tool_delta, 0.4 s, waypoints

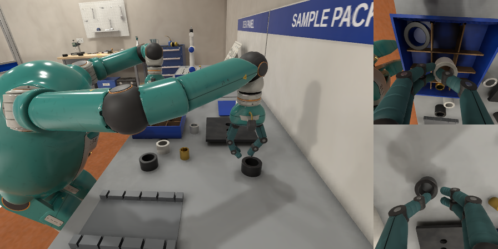R 149 325 482, 0 100 0, -100 0 10, 17, tips 0 -18 145, 12 17 147, -12 17 147. L -152 309 825, -6 99 -14, 99 5 -9, 0, tips 0 8 144, 12 -8 146, -12 -8 146. Base. Camera 1247, -2 43 90, 100 5 0

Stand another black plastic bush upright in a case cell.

R500500516500500500499t500500500i500500501m500500500 L503501515500500500500t500477486i500520489m500519490 B500500500
